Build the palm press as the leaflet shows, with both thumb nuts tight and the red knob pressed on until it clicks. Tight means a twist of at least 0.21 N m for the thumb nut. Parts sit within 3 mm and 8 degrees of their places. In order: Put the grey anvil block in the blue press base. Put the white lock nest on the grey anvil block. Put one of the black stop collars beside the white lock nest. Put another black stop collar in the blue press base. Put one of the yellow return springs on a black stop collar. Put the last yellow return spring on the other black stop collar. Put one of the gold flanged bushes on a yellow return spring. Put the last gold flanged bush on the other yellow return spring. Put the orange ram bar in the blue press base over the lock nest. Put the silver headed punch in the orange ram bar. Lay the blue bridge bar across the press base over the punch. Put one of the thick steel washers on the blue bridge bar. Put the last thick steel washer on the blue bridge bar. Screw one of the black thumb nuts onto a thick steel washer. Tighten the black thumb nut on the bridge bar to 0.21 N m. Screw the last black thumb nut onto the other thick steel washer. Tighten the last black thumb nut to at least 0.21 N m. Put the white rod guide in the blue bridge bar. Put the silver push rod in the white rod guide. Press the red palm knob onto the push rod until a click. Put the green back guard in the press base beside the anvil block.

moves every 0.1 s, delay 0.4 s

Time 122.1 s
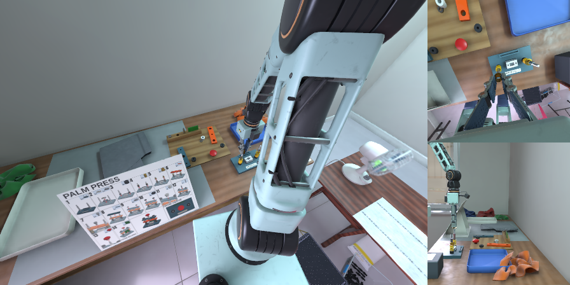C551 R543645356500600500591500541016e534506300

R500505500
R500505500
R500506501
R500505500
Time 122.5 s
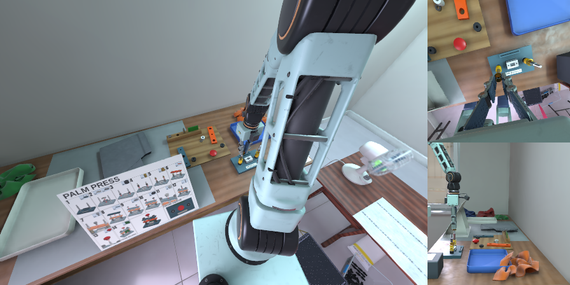C551 R543647356500600500591500541016e534507302

R500505500
R500505500
R500504500
R500502500
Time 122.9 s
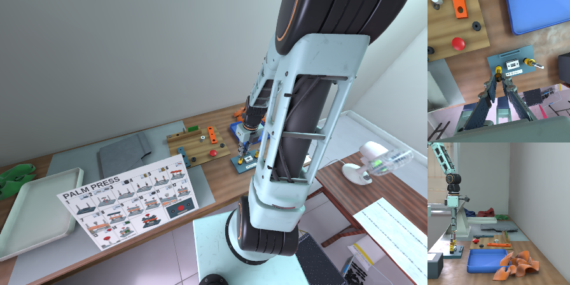C551 R543650356500600500591500541016e535508304

R500501500
R500502500
R500502500
R500502499
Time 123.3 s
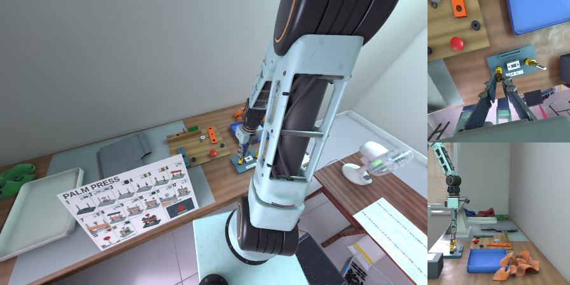C551 R543652356500600500591500541016e535509305

R500502499
R500502500
R500502500
R500503500
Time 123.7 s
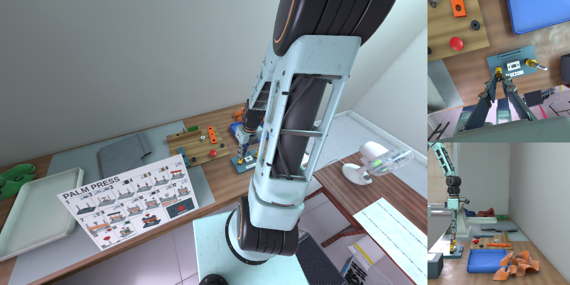C551 R543653356500600500591500541016e535509306

R500504500
R500505500
R500506500
R500506500
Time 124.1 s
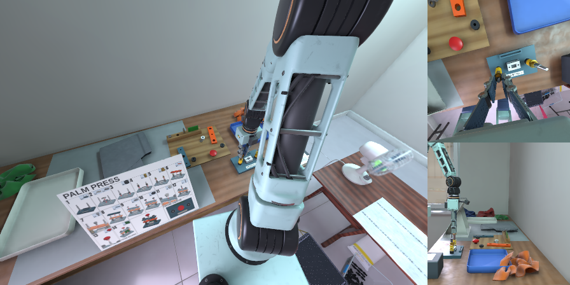C551 R543654356500600500591500541016e535510307

R500506500
R500505500
R500506500
R500506500
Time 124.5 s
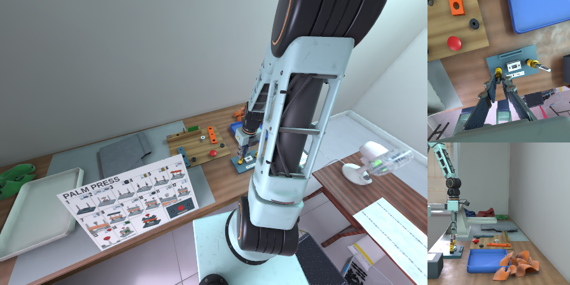C551 R543656356500600500591500541016e535511309

R499505500
R499505499
R500505499
R499505500
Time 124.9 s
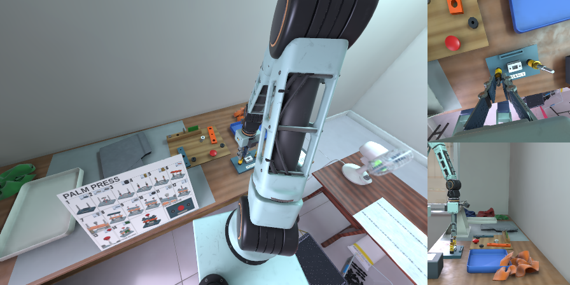C551 R543658356500600500591500541016e535512311

R499504500
hold
R500502500
R500502500
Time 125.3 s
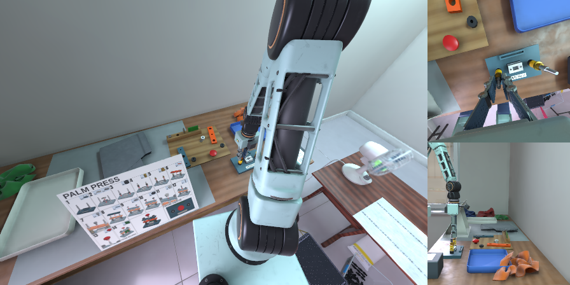C551 R543661356500600500591499541016e535513313

R500502500
R500502500
hold
R500502500
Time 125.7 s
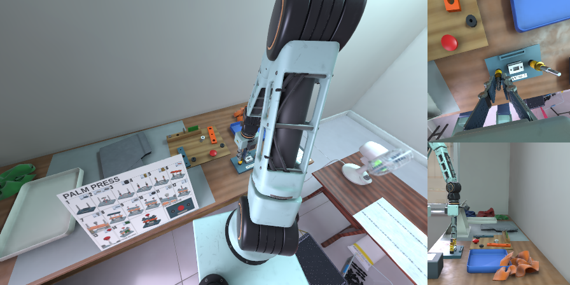C551 R543662356500600500591500541016e535514314

R500503500
R500500500
hold
hold
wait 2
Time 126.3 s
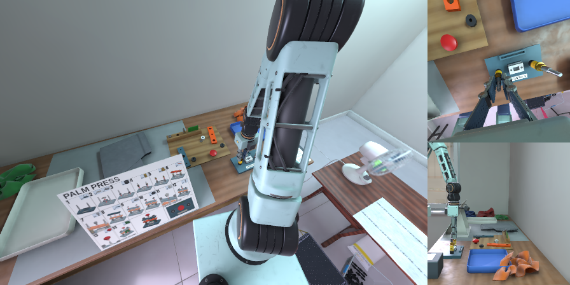C551 R543662357500600500591500541016e536514314

hold
R500500500500500500514
R500500500500500500512
hold
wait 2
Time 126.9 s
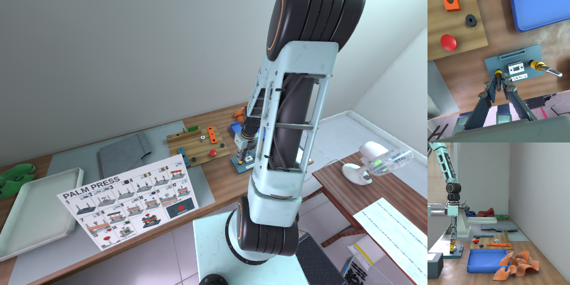C551 R543662356500600500591500541016e536514314

hold
R500496500
R500491500
R500482500
R500473500
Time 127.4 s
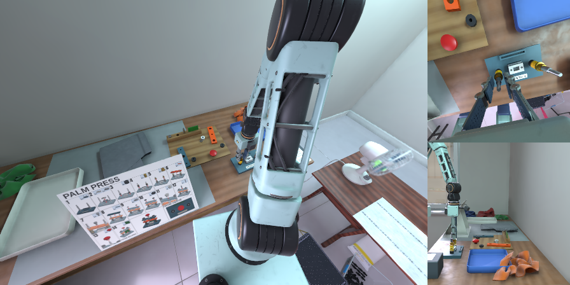C551 R543662356500600500591500541029e536514314

R500462500
R499455500
R496454505
R491459513499501500500
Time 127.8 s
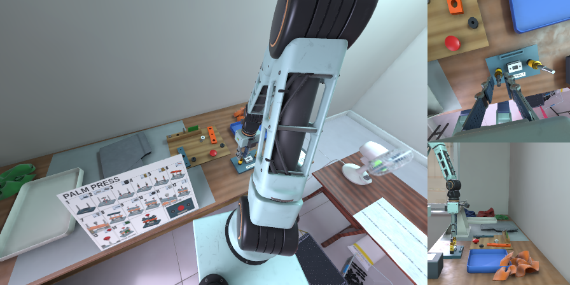C551 R543658356500600500591500541029e535512310

R483473526499502500500
R476489536499502500503
R471502540499502500500
R471508538500502501506
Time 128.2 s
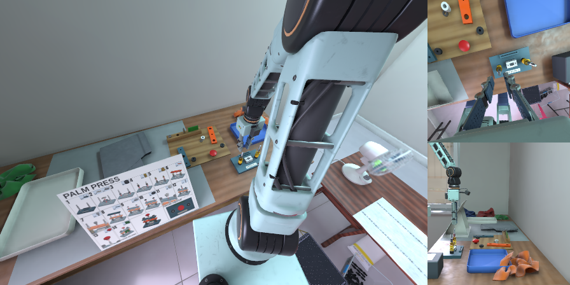C551 R541638358500600501592499540029e534505296

R471509538501502501500
R472509539501502500503
R472509540501502500500
R474508538501503500503
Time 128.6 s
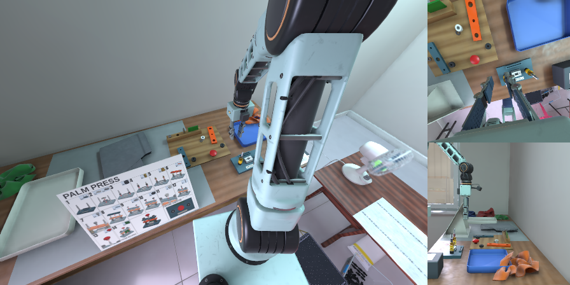C551 R531634372501600499593500537033e531507302

R474508539501503500500
R474510539501503501503
R475517537501503501500
R477525534501502500503
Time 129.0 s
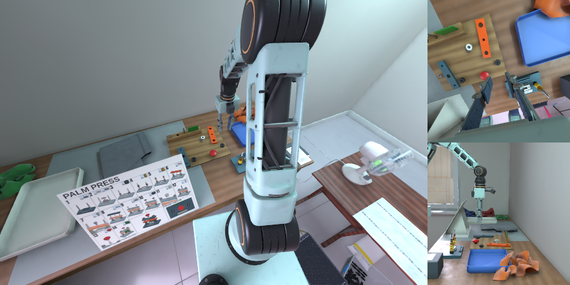C551 R520637387500600499594500535037e526515316

R480534528501502500500
R485539520501502500500
R491542512501502501500
R496541506502502501500
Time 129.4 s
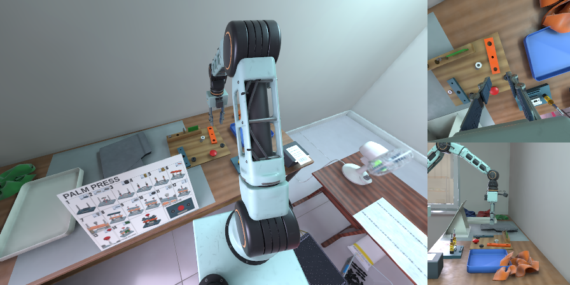C551 R507643405500600499595500530045e520527329

R499538502501502500500
R500531500501502500500
R501526500501502500500
R501521499
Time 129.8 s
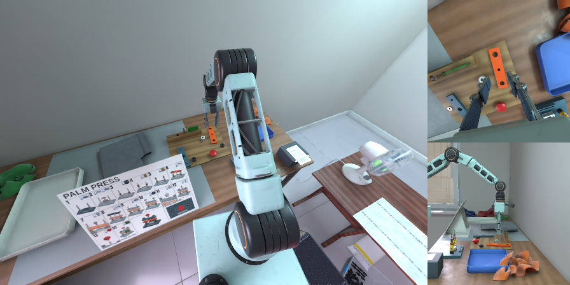C551 R501660413500600499596500527046e515541340

R500515500
R500512500
R501507501
R501504500
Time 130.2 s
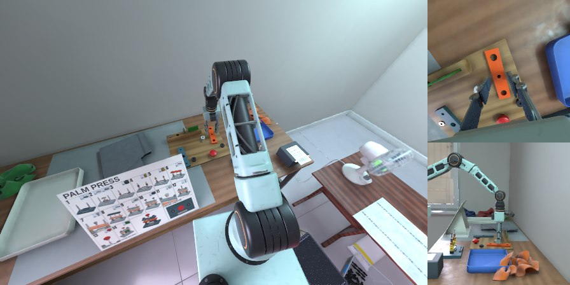C551 R501672413500600499597500524046e514549344

hold
hold
hold
R500500500500500500460
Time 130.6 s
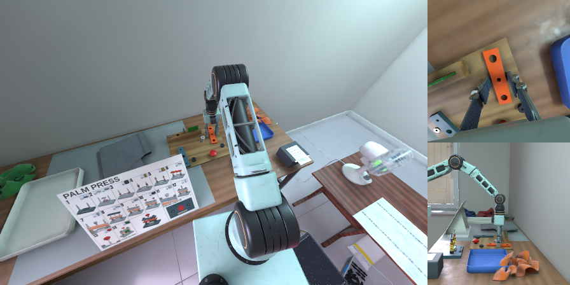C551 R501678413500600500597500524046e513553346

R500500500500500500460
R500500500500500500460
R500500500500500500464
hold
hold
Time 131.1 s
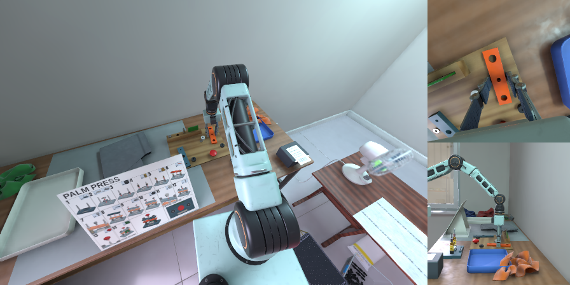C551 R501678413500600500597500524045e513553346

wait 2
R500498500
R500495500
R500489500
R500483500
R500477501500499500500
R500473500500498500500
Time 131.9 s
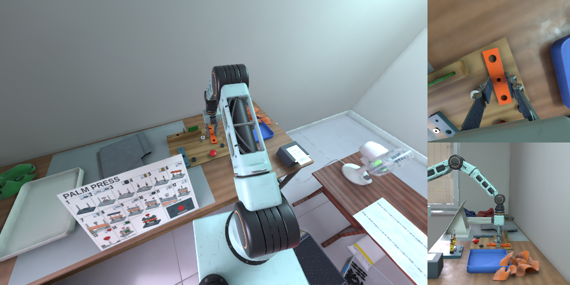C551 R501678413500600500597500524036e513552346

R500472500500494500500
R500472499500490500500
R502472499499488500500
R504473498499487500500
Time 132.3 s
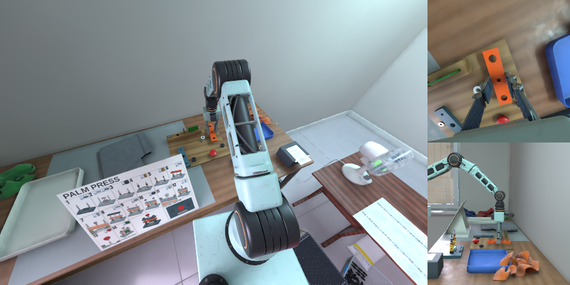C551 R501671413500600500597500525036e514548344

R505474496500486500500
R506474493500485500500
R510475491500484500500
R511478489499484500500
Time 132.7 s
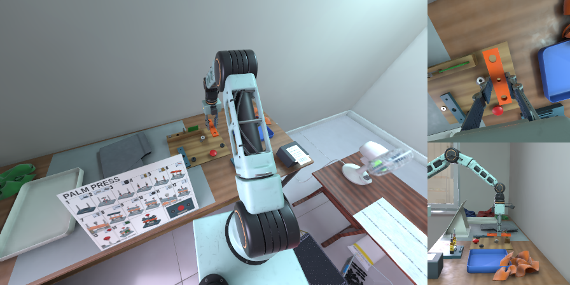C551 R502659413500600500593500537036e516542340

R514480487499483500500
R515482485500482500500
R518485483500482500500
R519488481499482500500
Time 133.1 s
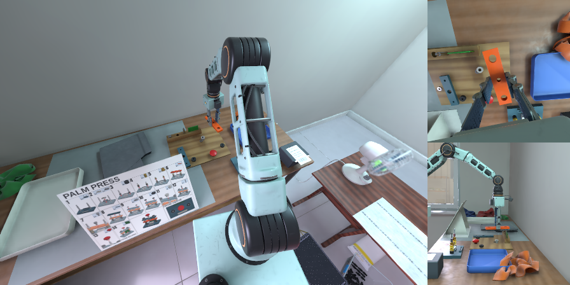C551 R504648411500600500582500557036e520534335

R519491481499482500500
R519494482499481500500
R520495481500481500500
R519496481500482500500
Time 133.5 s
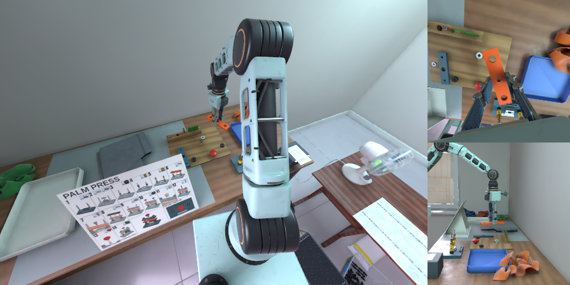C551 R511640405500600501564499577036e526526329

R519496481499482500500
R520497481499482500500
R520496481500482500500
R520495480500482499500
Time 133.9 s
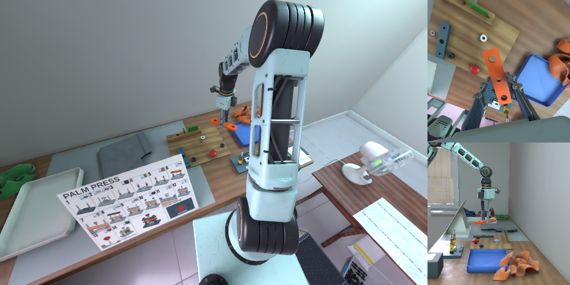C551 R519638398500600500539500592036e533520322

R518495481499483499500
R518495482499484500500
R520496482500484500500
R520497481500485500500
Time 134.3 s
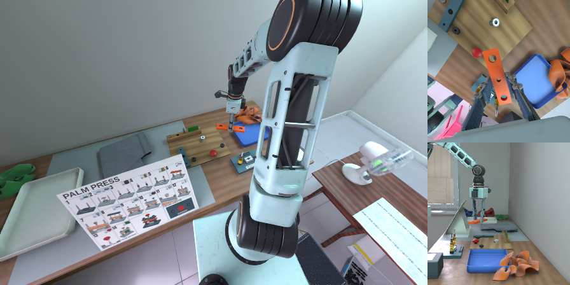C551 R526636390500600500516500599036e538515315

R518497480499486500500
R518496480499486500500
R519496480500488500500
R519497481500489500500
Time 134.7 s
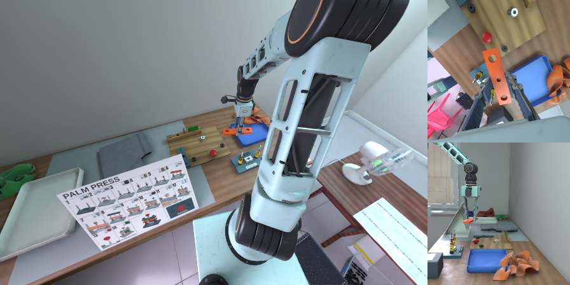C551 R535634382500600500487500599036e542511308

R519500481499493500500
R519503482499497500500
R516509486
R512514490500499500500
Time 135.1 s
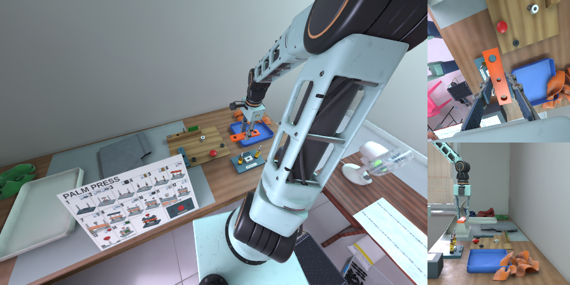C551 R543633373500600500467500594036e545508301

R506518495
R502518497
R500514499
R500511500
